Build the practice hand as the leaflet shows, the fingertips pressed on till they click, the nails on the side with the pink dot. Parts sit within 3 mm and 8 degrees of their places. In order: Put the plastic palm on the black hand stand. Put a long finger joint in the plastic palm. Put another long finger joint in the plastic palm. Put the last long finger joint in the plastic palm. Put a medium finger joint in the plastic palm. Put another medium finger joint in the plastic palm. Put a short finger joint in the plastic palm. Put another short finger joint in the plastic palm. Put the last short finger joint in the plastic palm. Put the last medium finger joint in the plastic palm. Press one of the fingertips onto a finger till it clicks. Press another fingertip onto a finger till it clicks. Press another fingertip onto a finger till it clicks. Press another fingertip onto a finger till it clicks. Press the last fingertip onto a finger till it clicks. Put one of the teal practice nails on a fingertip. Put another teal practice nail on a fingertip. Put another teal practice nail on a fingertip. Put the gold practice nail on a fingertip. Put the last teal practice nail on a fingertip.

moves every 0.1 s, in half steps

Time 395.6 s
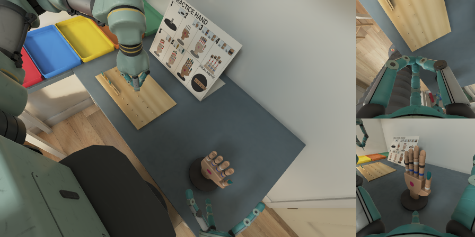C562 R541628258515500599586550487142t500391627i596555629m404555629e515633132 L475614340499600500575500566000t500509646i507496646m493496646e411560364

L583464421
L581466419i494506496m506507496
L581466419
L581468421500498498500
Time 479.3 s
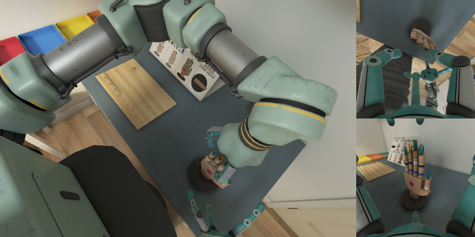C562 R541628258515500599586550487142t500391627i596555629m404555629e515632132 L535597278499600500599501513069t500543647i536479646m463479646e489542330

L444496499
L448496501
L458494501
L466494502
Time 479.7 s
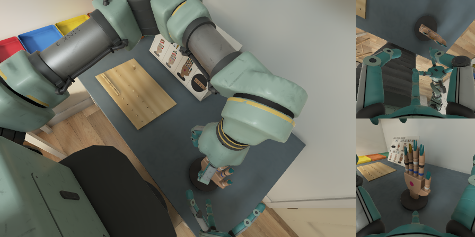C562 R541628258515500599586550487142t500391627i596555629m404555629e515632132 L525597277500600500599500513070t500543647i537479646m463479646e486542334

L474494500
L482496499
L488496497
L494498500
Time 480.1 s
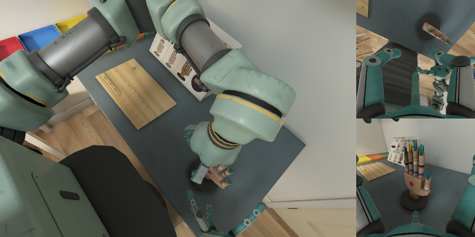C562 R541628258515500599586550487142t500391627i596555629m404555629e515632132 L522597277499600500599501513070t500543647i537479646m463479646e485542336

hold
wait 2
R498496502
R498494502
R500488506
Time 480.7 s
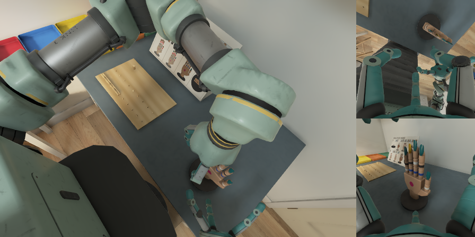C562 R541628258515500599586550487142t500391627i596555629m404555629e515633132 L522597277499600500599501513070t500543647i537479646m463479646e484542336

R501484510
R503482514
R505480516
R505478518
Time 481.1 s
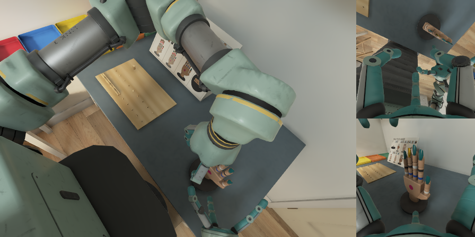C562 R542625261515500599586550487142t500391627i596555629m404555629e515635135 L522597277499600500599501513070t500543647i537479646m463479646e484542336

R507476516
R507478518
R509482519
R509486519
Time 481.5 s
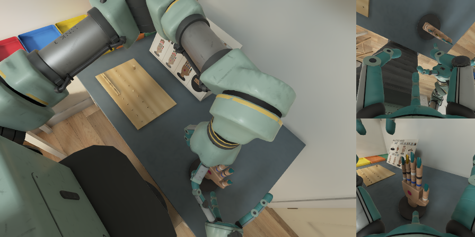C562 R544621264515500599586550487142t500391627i596555629m404555629e517639140 L522597277499600500599501513070t500543647i537479646m463479646e485542336

R511490517
R511494513
R509496511
R506498508
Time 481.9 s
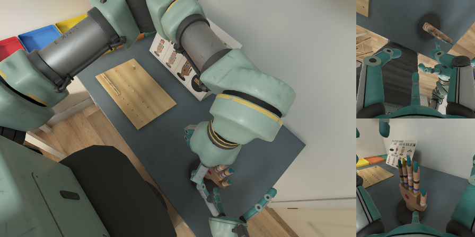C562 R547620267515500599586550487142t500391627i596555629m404555629e519640144 L522597277499600500599501513070t500543647i537479646m463479646e485542336

R502498506
hold
hold
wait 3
R496496502
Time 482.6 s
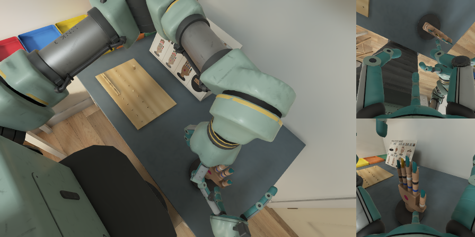C562 R547621268515500599586550487142t500391627i596555629m404555629e520641145 L522597277499600500599501513070t500543647i537479646m463479646e485542336

hold
hold
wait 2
R500496502
R502496504
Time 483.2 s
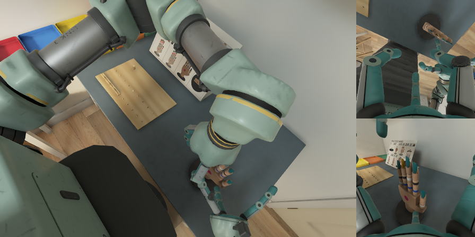C562 R547620268515500599586550487142t500391627i596555629m404555629e520641145 L522597277499600500599501513070t500543647i537479646m463479646e485542336

R504496504
R502498504
R502498504
hold
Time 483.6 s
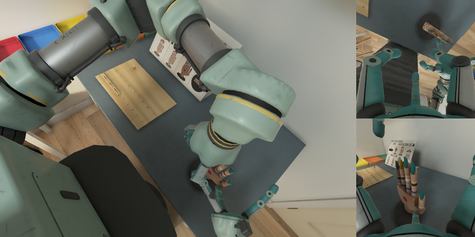C562 R548620269515500599586550487142t500391627i596555629m404555629e521641146 L522597277499600500599501513070t500543647i537479646m463479646e485542336

R500496502
R498496502
R498496502
hold
hold
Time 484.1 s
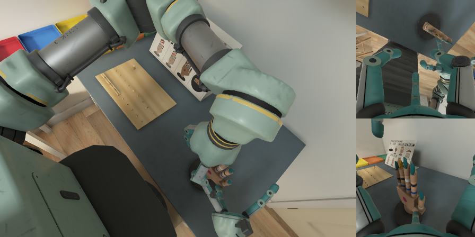C562 R549620269515500599585550487142t500391627i596555629m404555628e521642146 L522597277499600500599501513070t500543647i537479646m463479646e485542336

hold
R498496500
hold
R500498500
R500498502
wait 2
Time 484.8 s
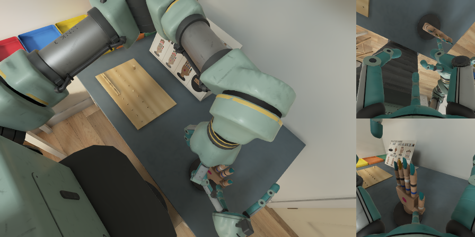C562 R549620269515500599586550487142t500391627i596555629m404555628e522641147 L522597277499600500599501513070t500543647i537479646m463479646e485542336

hold
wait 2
R498498502
hold
hold
